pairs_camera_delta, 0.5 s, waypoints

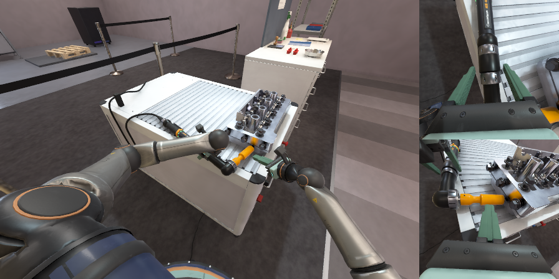R 196 77 642, -39 -17 91, 85 -45 28, 0. L -20 57 710, -22 24 95, 69 -64 32, 66. Camera 563, 0 -74 -68

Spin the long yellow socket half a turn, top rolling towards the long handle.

R: grip=+1 | L: position x=-4 y=+7 z=+19 rotation rx=+0.1 ry=+0.1 rz=+0.0 grip=-4
